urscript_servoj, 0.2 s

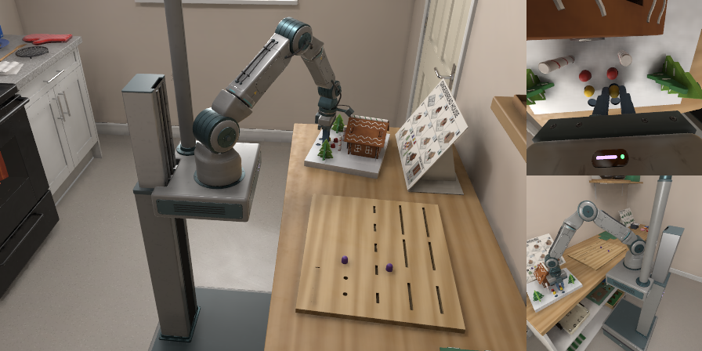R joints -44 48 10 96 -12 37 74, 404 425 49, 0 0 -100, -24 -97 0, 18. Torso joints 602. Base. Camera 359 -1272 984, -10 83 -55, 99 11 -1
servoj([-0.7707, 0.8406, 0.1675, 1.6679, -0.2058, 0.6508, 1.2871])
rq_move(214)
set_torso([0.602])
set_base([0.000, 0.000, 0.0000])

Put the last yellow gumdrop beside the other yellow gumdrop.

servoj([-0.7711, 0.8450, 0.1668, 1.6647, -0.2061, 0.6496, 1.2870])
rq_move(220)
set_base([0.000, 0.000, 0.0001])
